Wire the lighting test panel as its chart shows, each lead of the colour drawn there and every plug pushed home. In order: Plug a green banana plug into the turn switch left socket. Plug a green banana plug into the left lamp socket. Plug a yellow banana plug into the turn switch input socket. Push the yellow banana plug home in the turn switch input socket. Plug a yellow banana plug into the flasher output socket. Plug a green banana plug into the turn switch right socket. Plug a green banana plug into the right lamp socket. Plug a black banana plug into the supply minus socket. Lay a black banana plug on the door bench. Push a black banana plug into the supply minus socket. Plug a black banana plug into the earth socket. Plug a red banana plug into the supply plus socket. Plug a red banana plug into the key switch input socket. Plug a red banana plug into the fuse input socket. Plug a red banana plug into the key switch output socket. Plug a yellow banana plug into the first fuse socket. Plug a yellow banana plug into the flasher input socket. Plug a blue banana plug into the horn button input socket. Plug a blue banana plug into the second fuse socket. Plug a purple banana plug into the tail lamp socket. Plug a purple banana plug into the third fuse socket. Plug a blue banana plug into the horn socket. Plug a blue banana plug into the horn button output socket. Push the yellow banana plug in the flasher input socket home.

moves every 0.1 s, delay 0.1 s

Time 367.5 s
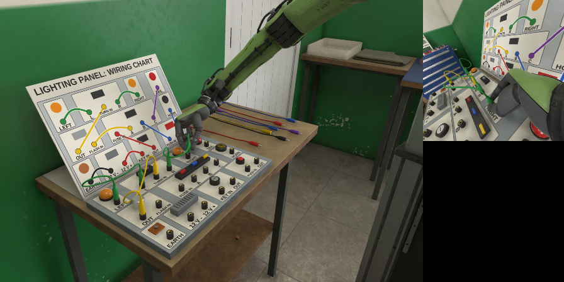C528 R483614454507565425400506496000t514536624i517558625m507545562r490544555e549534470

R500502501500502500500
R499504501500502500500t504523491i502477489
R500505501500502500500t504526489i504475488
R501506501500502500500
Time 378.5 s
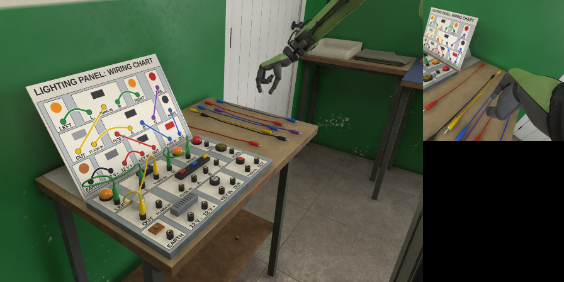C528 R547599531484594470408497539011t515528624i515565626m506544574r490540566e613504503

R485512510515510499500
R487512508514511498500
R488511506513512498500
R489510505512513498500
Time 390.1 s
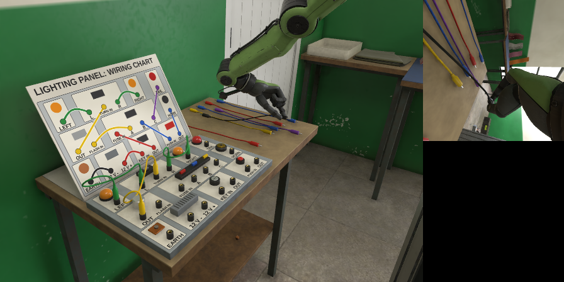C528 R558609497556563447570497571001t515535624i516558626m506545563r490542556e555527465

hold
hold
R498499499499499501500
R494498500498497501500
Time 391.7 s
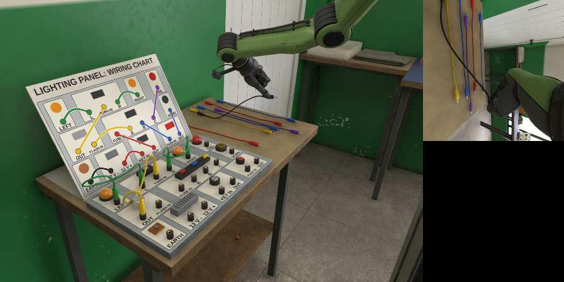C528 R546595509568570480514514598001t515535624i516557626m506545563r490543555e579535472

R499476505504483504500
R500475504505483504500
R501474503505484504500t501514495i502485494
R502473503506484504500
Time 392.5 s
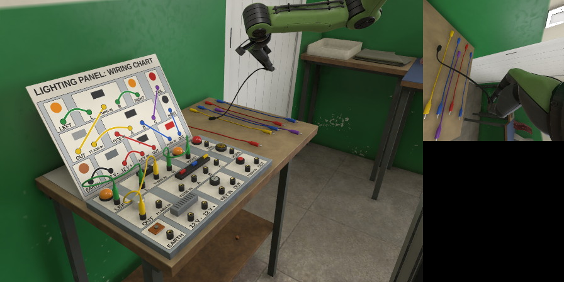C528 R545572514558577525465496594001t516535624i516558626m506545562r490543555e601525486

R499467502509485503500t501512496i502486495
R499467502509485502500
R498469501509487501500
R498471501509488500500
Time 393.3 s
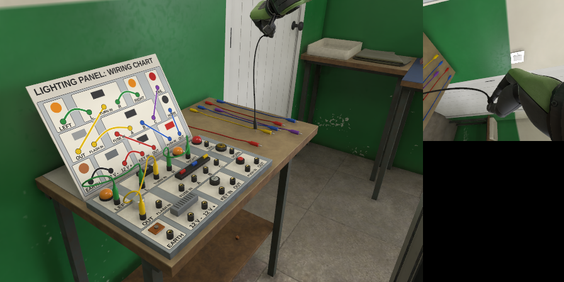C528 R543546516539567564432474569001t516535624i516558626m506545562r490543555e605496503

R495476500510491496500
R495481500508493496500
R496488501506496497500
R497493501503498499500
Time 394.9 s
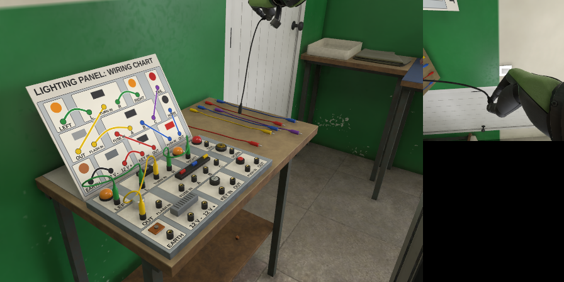C528 R540535517532554578422469554001t516535624i516558626m506545562r490543555e595477507

hold
hold
hold
hold
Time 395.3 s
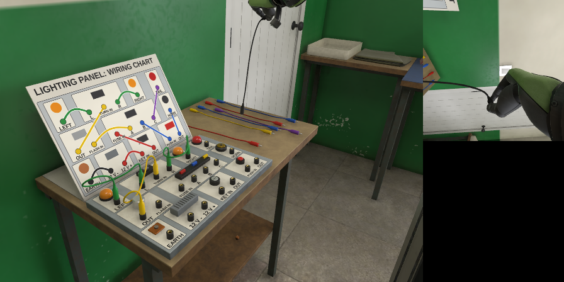C528 R540535517532554578422469554001t516535624i516558626m506545562r490543555e595477507

hold
hold
hold
hold
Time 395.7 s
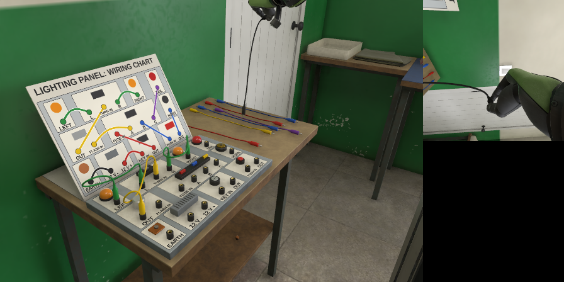C528 R540535517532554578422469554001t516535624i516558626m506545562r490543555e595477507

hold
hold
hold
hold
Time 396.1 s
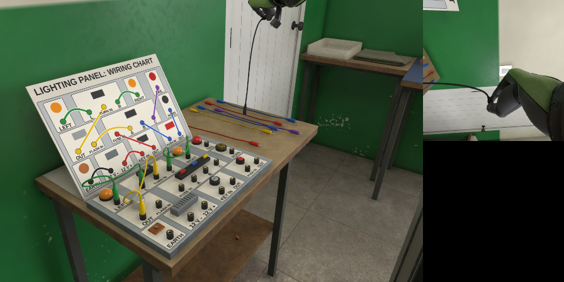C528 R540535517532554578422469554001t516535624i516558626m506545562r490543555e595477507

hold
hold
hold
hold
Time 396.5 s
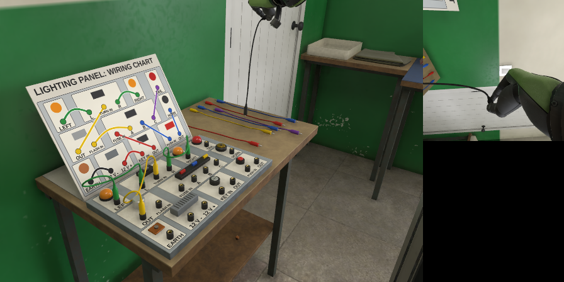C528 R540535517532554578422469554001t516535624i516558626m506545562r490543555e595477507

hold
hold
hold
hold
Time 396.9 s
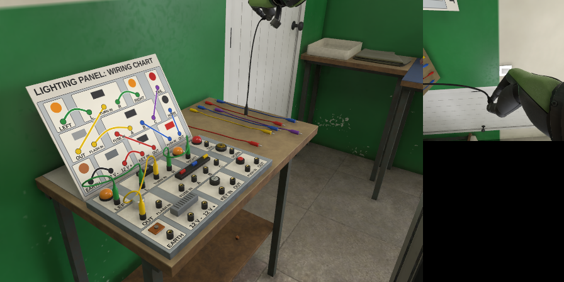C528 R540535517532554578422469554001t516535624i516558626m506545562r490543555e595477507

hold
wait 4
R497499497500498499500
R494497493500496498500
R489494488499492496500
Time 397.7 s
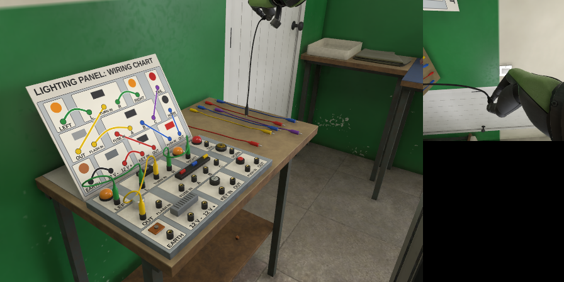C528 R539535517532554578421469553001t516535624i516558626m506545562r490543555e595477507

R483493484498489495500
R478493483497485495500
R474495483497483495500
R471497481496482496500
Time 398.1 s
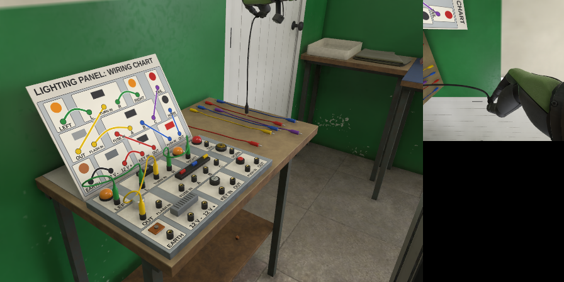C528 R532533510523554581412476541001t516535624i516558626m506545562r490543555e594476507

R471499480494481497500t501516494i503484494
R471501478493482499500t501519493i504481492e499498500
R472501477493483501500t501521492i504478491
R473503475491484502500t502523490i503475489
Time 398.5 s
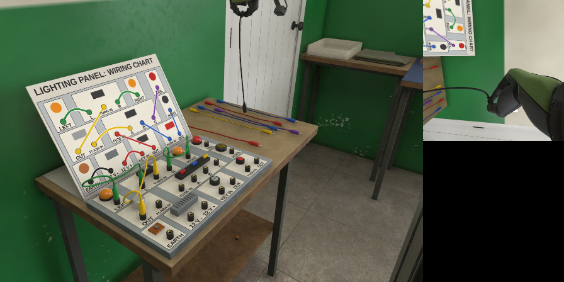C528 R520532502504559581403482517000t515536624i517558626m506545562r490543555e593474507

R475503476490485503500t504526489i502473487
R481502482492489504500t506527488i504472486
R487500488495493503500
R490501491496495502500t506524490i504475489
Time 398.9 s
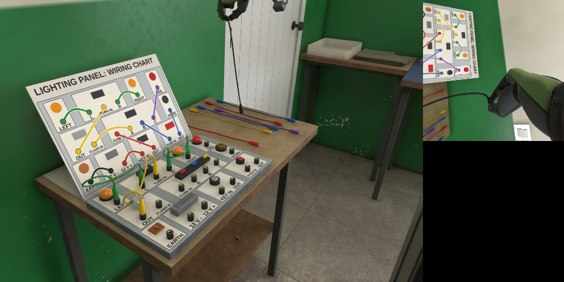C528 R509533492485568572402480499000t513536624i516557626m506545562r490543555e595480507

R491501493496495502500t505516495i503483494
R492498496496496502500t504512496i502487495e484465503
R491498494496496501500e465437500
R487502487493493502500
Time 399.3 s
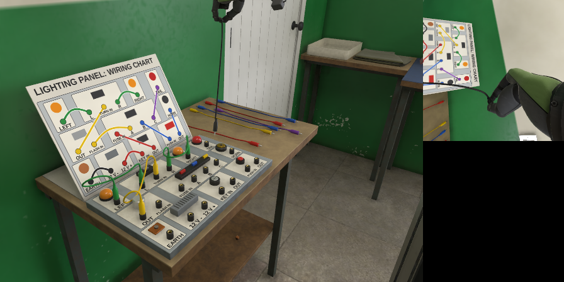C528 R505533489478571567403476494000t515536624i516558626m506545562r490543555e593476507

R483505480488489503500t502515495i503485494
R482505480486489504500t502517494i503482493e510517501
R482504483485489504500t503520492i504479491
R482504483484489504500t503523490i504477490
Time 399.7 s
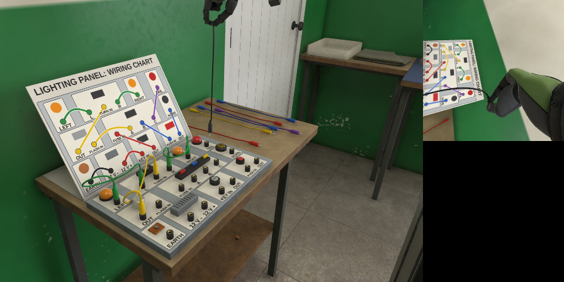C528 R498534481468579552405471485001t516536624i516558626m506545562r490543555e591472507

R483504483484489503500t503526489i505474488
R487505485484490502500t503527488i505472487
R491505487483490501500
R493505489483490500500t503526488i505473487
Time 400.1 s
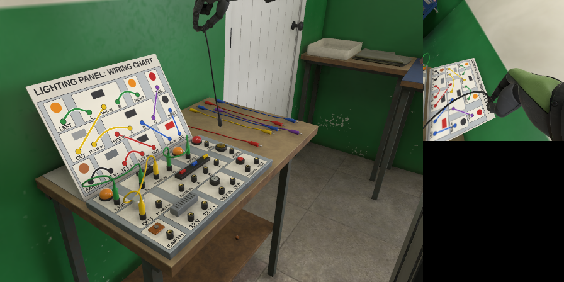C528 R491536473458587527410463479000t516536624i516557626m506545562r490543555e591472507

R495505491483491498500t503525489i504474488
R498506492483491497500t502521492i503478491
R501505493484491496500t502512496i502486495
R505505495484492494500i501487495
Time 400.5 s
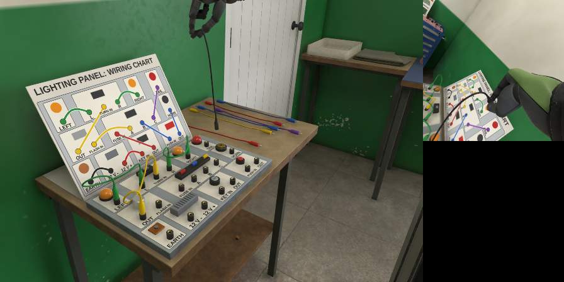C528 R490538468458591499412459476000t516536624i517557626m506545562r490543555e591472507

R508505496484492493500
R511507498485492491500
R514507499486493490500
R515506500486494489500
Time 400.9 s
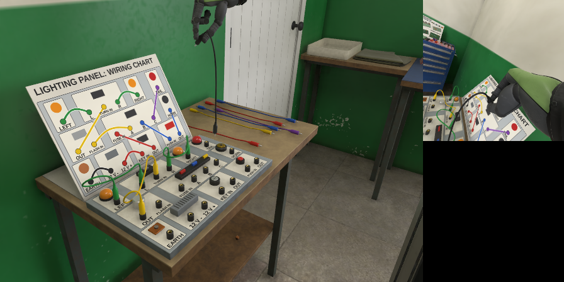C528 R494541465469591473411462475001t516536624i516558626m506545562r490543555e590471507

R517506500487495487500
R519506501488495486500
R521506501488496486500
R521506501488497485500
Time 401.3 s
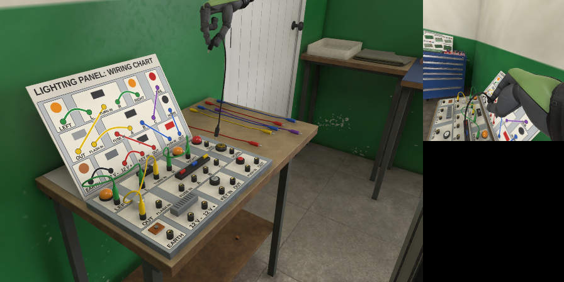C528 R502543465488588454407474474001t516536624i516558626m506545562r490543555e588468507

R521506502490498485500
R518505502492498486500
R515503502493499488500
R512502501494500491500
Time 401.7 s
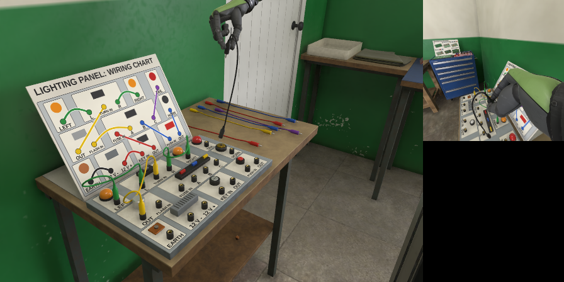C528 R511545465508580440404490473001t516536624i516558626m506545562r490543555e585466507

R510501501496500493500
R507501501498499495500
R504500501499499496500
hold
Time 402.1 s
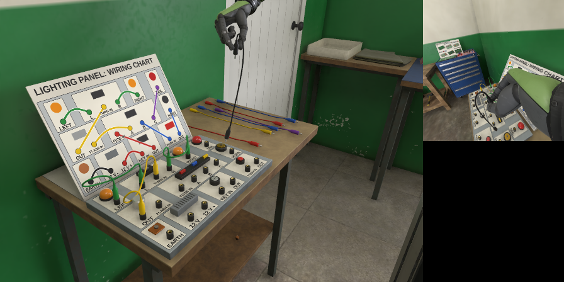C528 R516545466517574435404498473001t516536624i516558626m506545562r490543555e584465507

hold
hold
hold
B500500502
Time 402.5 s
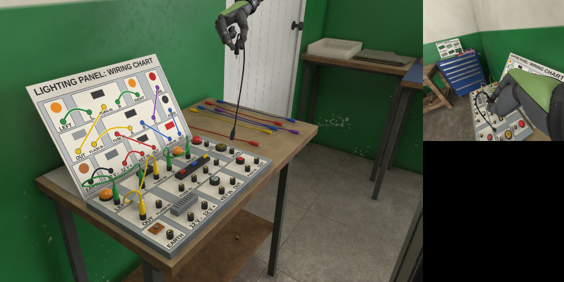C528 R516545466518574435404500473001t516536624i516558626m506545562r490543555e584465506

B500500514
B500500532
R499500498 B500500545
B500500546
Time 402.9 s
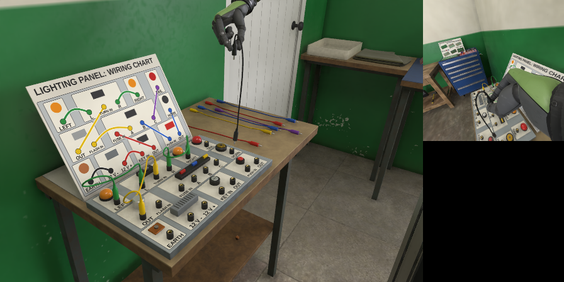C528 R513545462521574436405500469001t516536624i516558626m506545562r490543555e579465505

Rt500513496 B500500536
B500500517
R502500502
hold
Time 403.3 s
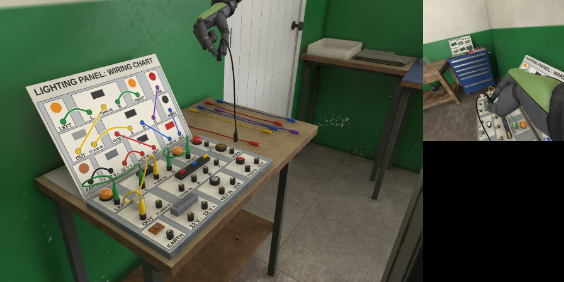C528 R504545449528574439409500459001t515536624i516558626m506545562r490543555e566464500

hold
hold
hold
hold
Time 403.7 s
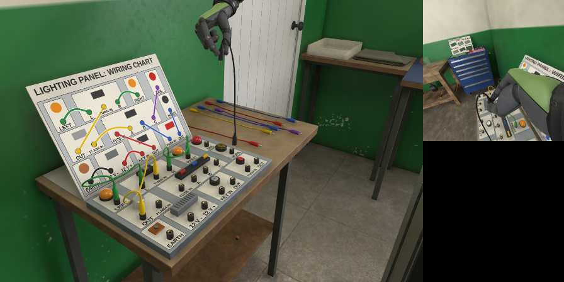C528 R505546451527574438408500460001t515536624i516558626m506545562r490543555e566465500

R500500500499500500500
hold
R500500500
hold
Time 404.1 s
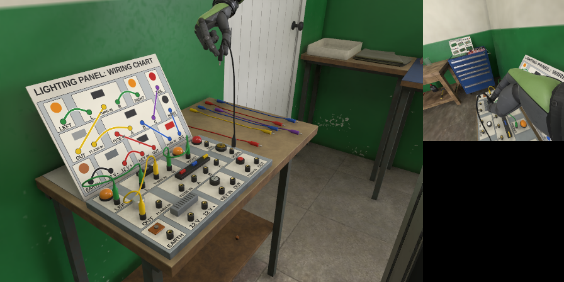C528 R505546451527573438408500460001t515536624i516558626m506545562r490543555e567465500

R500500499
hold
hold
hold
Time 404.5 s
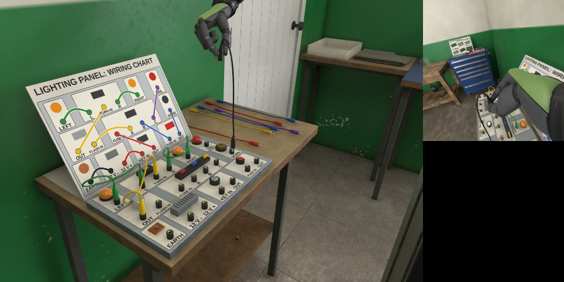C528 R505546450527573438408500460001t515536624i516558626m506545562r490543555e567465500

hold
hold
hold
Rt502513496
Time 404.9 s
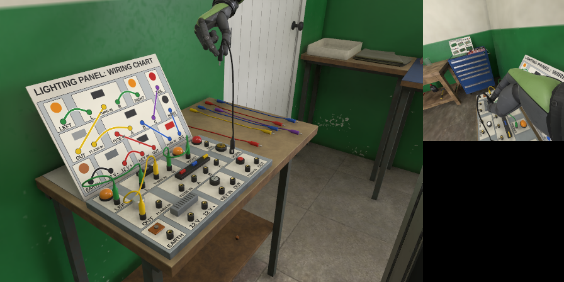C528 R505546450527573438408500460001t515536624i516558626m506545562r490543555e567465500

hold
hold
hold
hold
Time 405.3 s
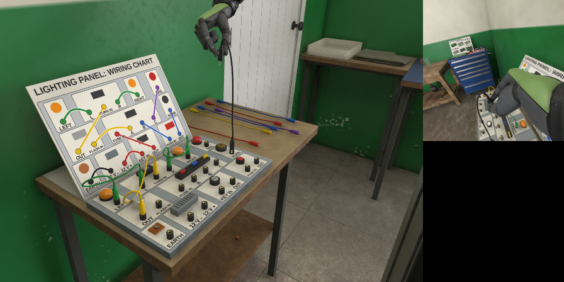C528 R505546450527573438408500460001t515536624i516558626m506545562r490543555e567465500

hold
hold
hold
hold
